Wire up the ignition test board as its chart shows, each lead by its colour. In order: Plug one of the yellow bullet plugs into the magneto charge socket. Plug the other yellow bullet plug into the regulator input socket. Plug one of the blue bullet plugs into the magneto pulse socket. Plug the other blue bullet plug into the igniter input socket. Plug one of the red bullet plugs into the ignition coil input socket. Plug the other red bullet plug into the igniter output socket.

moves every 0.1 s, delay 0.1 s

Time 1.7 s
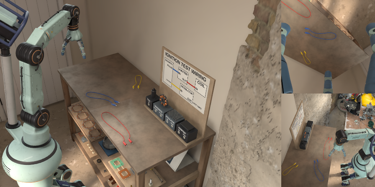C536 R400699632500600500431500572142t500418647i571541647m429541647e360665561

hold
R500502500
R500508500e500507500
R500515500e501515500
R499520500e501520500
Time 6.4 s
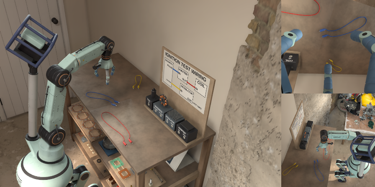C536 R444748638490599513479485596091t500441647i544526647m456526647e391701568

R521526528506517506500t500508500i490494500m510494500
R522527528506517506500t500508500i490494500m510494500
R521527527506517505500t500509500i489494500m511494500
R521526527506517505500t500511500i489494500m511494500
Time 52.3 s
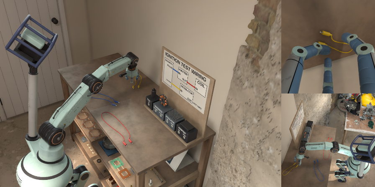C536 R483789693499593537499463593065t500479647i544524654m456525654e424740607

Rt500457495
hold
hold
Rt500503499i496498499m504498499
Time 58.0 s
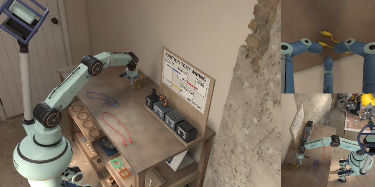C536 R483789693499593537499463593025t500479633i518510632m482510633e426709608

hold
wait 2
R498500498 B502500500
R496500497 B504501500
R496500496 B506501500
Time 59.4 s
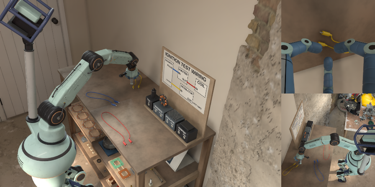C536 R482789694499593538499462593025t500479633i518510632m482510633e428701609

R499500499
hold
hold
hold
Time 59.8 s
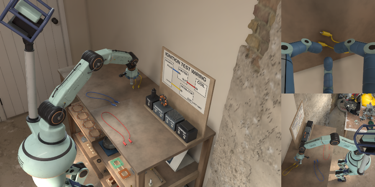C536 R482789693499593538499462593025t500479633i518510632m482510633e428701609

hold
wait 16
R500500499
R501500498 B500502500
R502500497 B500503500
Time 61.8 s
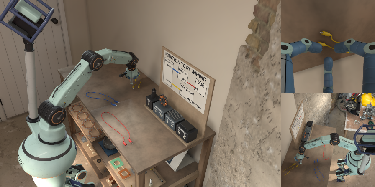C536 R482789693499593537499463593025t500479633i518510632m482510633e428701609

R503500497 B500505500
R504500495 B500506500
R504500494 B500507500
R505500493 B500509500
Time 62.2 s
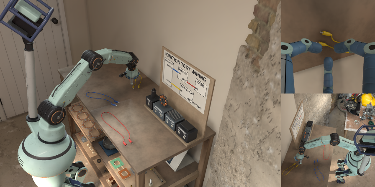C536 R483789693499593537499463593025t500479633i518510632m482510633e427700610

R506500492 B500510500
R506500492 B499511500
R507500490 B499512500
R507500489 B500513500
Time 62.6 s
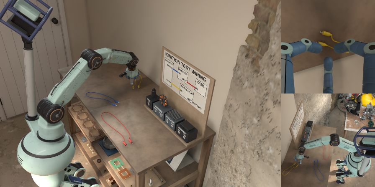C536 R483789693499593538499462593025t500479633i518510632m482510633e425700612

R508500488 B500514500
R509500488 B500514500
R509500487 B500515499
R509500486 B499516499
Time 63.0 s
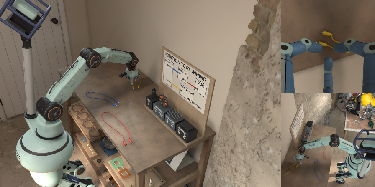C536 R483789693499593538499462593025t500479633i518510632m482510633e423699615

R509500487 B499516500
R509500486 B500516500
R510500486 B500517500
R510500486 B500517500
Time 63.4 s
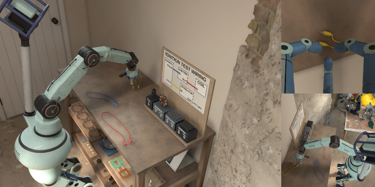C536 R483789692499593538499462593025t500479633i518510632m482510633e421698617

R509500487 B499516500
R510500486 B499516500
R510500485 B500516500
R509500487 B500516500
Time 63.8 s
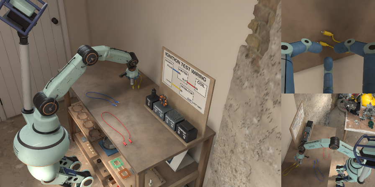C536 R483789692499593538499462593025t500479633i518510632m482510633e419698621

R509500488 B500516500
R508500488 B499515500
R508499488 B499514500
R508500488 B500513500
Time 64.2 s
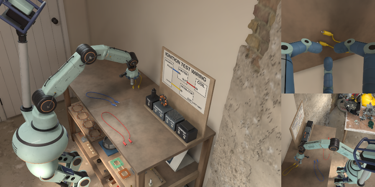C536 R483789692499593538499462593025t500479633i518510632m482510633e417698624

R507500490 B500512500
R507501491 B500511499
R506500492 B500509499
R504500493 B500508500
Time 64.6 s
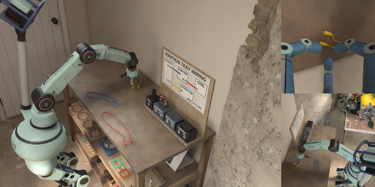C536 R483789692499593538499462593025t500479633i518510632m482510633e415698626

R504500494 B500507500
R504500495 B500506500
R503500496 B500505500
R502500497
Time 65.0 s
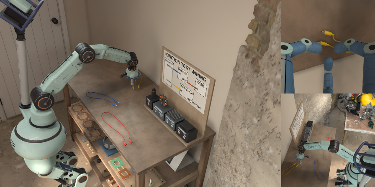C536 R483789692499593537499463593025t500479633i518510632m482510633e414698627

B500502500
R501500499
hold
hold
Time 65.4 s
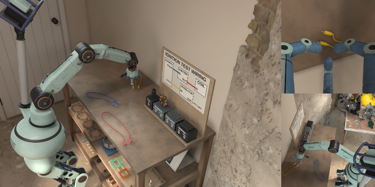C536 R483789692499593538499462593025t500479633i518510632m482510633e414698628

R500501501498504500500
R500501502496508500500
R499501502495510500500
R499501502495511500500
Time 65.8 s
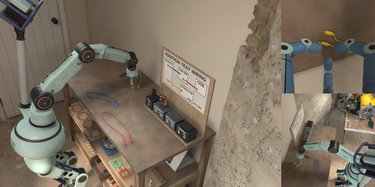C536 R484789692502594534506466594025t500479633i518510632m482510633e413698629

R500502503495511500500
R500502503495511501500
R500502503495512501500
R500502503495513501500
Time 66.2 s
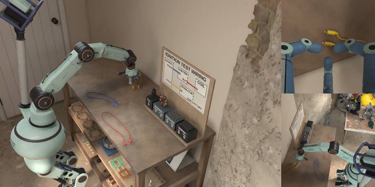C536 R483790693506596527521472594025t500479633i518510632m482510633e412699631

R500502503495514502500
R500502502495513502500
R500502503495514502500
R500502503496514502500
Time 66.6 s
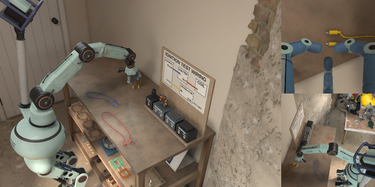C536 R483791694508598518540480590025t500479633i518510632m482510633e412701634

R500503503496514502500
R500503503496514502500
R501503503496515503500
R501503503497516503500
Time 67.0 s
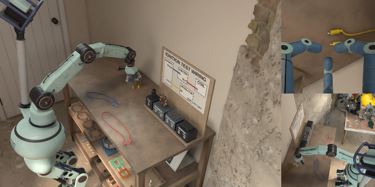C536 R483792695508599509561488578025t500479633i518510632m482510633e413706638

R501502502497515502500
R500503502498515503500
R500503503498516503500
R501503503498516502500
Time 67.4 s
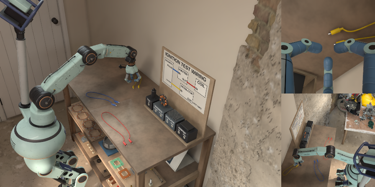C536 R484793696505600504577493564025t500479633i518510632m482510633e415710640

R500502503499516502500
R500503502499516502500
R501503502499516502500
R501503503499516502500
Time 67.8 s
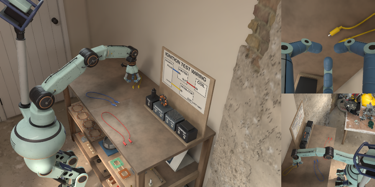C536 R484794697502600501591498540025t500479633i518510632m482510633e416716643

R500502503500517501500
R500503503500517501500
R500503503500517501500
R500503503500516500500
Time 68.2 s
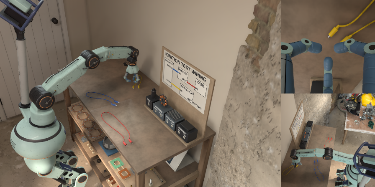C536 R484795698500600500599500515025t500479633i518510632m482510633e417720644

R500503503500516500500
R500503502500517500500
R500503502500517500500
R500502503500517500500
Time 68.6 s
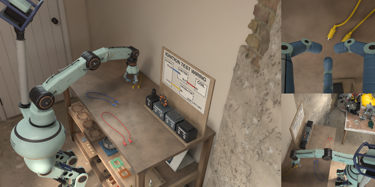C536 R484797700500600500600500490025t500479633i518510632m482510633e418721645

R500502503500517500500
R501503503500517500500
R501503502500516500500
R501503502500516500500
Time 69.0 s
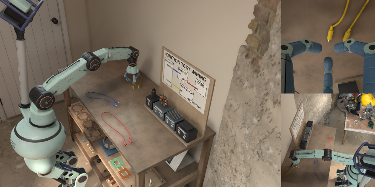C536 R484798701500600500594500465025t500479633i518510632m482510633e418724646

R500502503500516500500
R500503503500517500500
R500503503500516500500
R500503502500516500500
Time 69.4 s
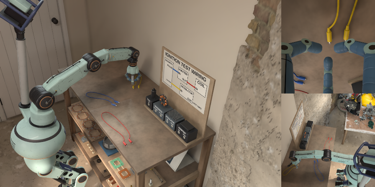C536 R484799702500600500584500446025t500479633i518510632m482510633e418726646

R500502502500515500500
R500502502500515500500
R500502503500515500500
R501502503500515500500
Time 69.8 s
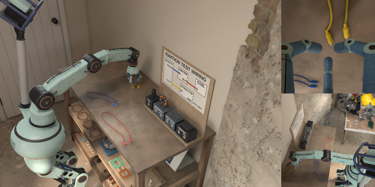C536 R484800703500600500569500427025t500479633i518510632m482510633e419727647

R501503502500515500500
R500503502500514500500
R500502502500513499500
R500502502500513499500
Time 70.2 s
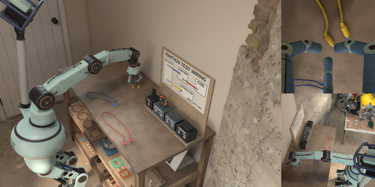C536 R484801704499600500551500414025t500479633i518510632m482510633e419730648

R500502502500513500500
R500502502500513500500
R500503502500513500500
R500502502500512500500
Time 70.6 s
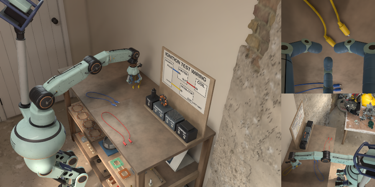C536 R484802705500600500533500406025t500479633i518510632m482510633e419731648

R501502502500511500500
R501502502500511500500
R500502502500511500500
R500501502500509500500
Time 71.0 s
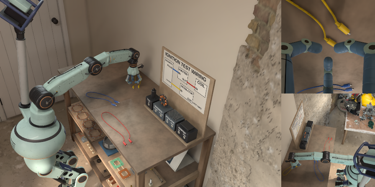C536 R485803705500600500516500401025t500479633i518510632m482510633e419734649

R500501501500505500500
hold
hold
R500501500
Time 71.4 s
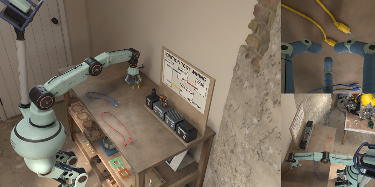C536 R485803706500600500507500400025t500479633i518510632m482510633e419735649

R500502500
R500505500
R500507500
R500510501
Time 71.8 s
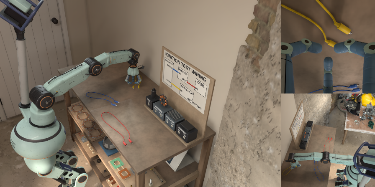C536 R485805706500600500507500400025t500479633i518510632m482510633e419735649

R499512501
R499513501
R499513500
R499511500
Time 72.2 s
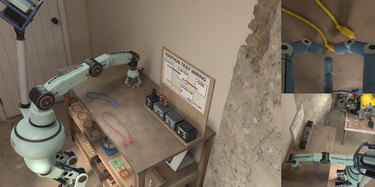C536 R484811706500600500507500400025t500479633i518510632m482510633e419737650

R500508500
R500506501
hold
R499501500
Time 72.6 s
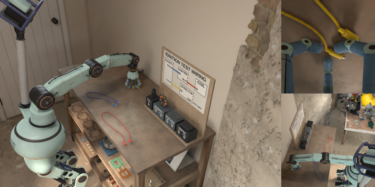C536 R484813706500600500507500400025t500479633i518510632m482510633e419738650

hold
R500500500
hold
hold
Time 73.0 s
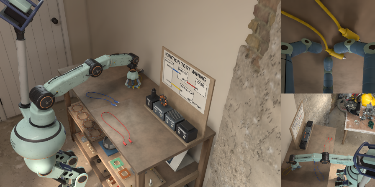C536 R484813706500600500507500400025t500479633i518510632m482510633e419738650

hold
Rt500505500i496498500m504497500
hold
Rt500505500i496498500m504497500
Rt500504500i496498500m505498500
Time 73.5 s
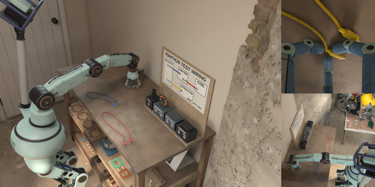C536 R484813706500600500507500400017t500484633i514508632m486508633e419738650

Rt500504500i496498500m505498500
Rt500504500i496498500m505498500
Rt500504500i500500499m500500499
Rt500501499i497498498m503498498
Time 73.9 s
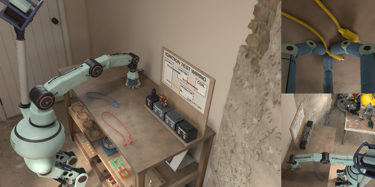C536 R484813706500600500507500400011t500487633i513507633m489507634e419738650

Rt500503497i494496496m506496496
Rt500503497m507496496
Rt500503498
hold
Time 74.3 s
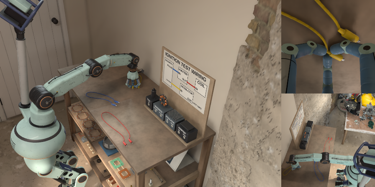C536 R484813706500600500507500400009t500488632i512506633m489505633e419738650

hold
hold
hold
hold
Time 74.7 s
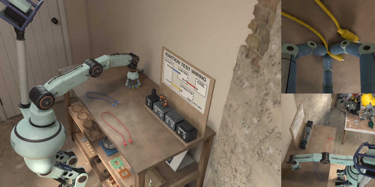C536 R484813706500600500507500400009t500488632i512506633m489505633e419738650

hold
hold
hold
hold
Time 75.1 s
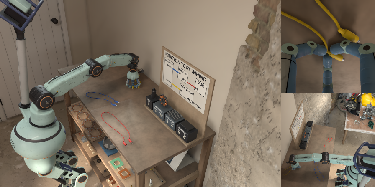C536 R484813706500600500507500400009t500488632i512506633m489505633e419738650

hold
hold
hold
hold
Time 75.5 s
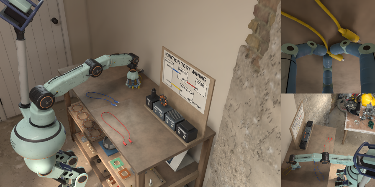C536 R484813706500600500507500400009t500488632i512506633m489505633e419738650

hold
hold
hold
R500496500
R500492500
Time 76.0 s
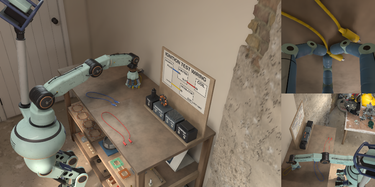C536 R484813706500600500507500400009t500488632i512506633m489505633e419737650

R500491500
R500492500
R500492500
R500492500
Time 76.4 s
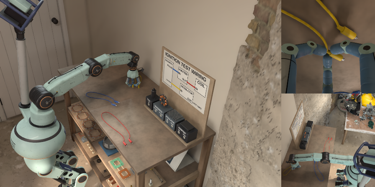C536 R484810706500600500507500400009t500488632i512506633m489505633e419736650

R500495500
R500498500
hold
hold
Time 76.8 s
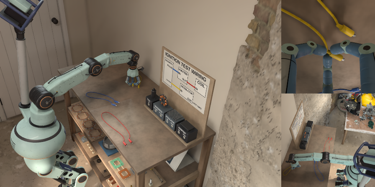C536 R484808706500600500507500400009t500488632i512506633m489505633e419735650

R500498498
R499495495
R497490491500499500500
R495486488500497500500
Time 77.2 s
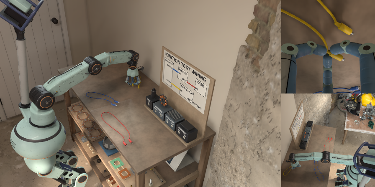C536 R483806704500600500508500400009t500488632i512506633m489505633e418730648

R493481483500496500500
R492477479500495500500
R492474475500495500500
R492473471500494500500
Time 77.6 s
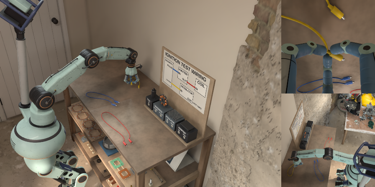C536 R481798697500600500514500401009t500488632i512506633m489505633e416717644

R493473469500493501500
R493474470500493501500
R493475471499493500500
R493474471499492500500
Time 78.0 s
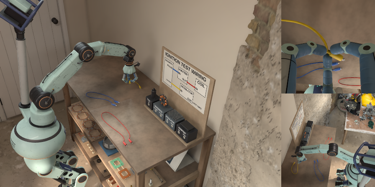C536 R478786684500600501523501403009t500488632i512506633m489505633e411701635

R493475469499492501500
R493476467500492501500
R492475467500492501500
R492475467499491500500
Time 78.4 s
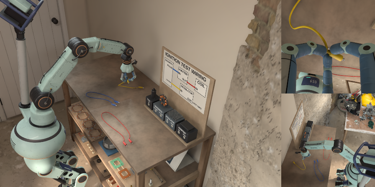C536 R475775670500600501535501406009t500488632i512506633m489505633e405689626

R494475466499491500500
R495476465499491501500
R496478465499490501500
R497479465500490500500
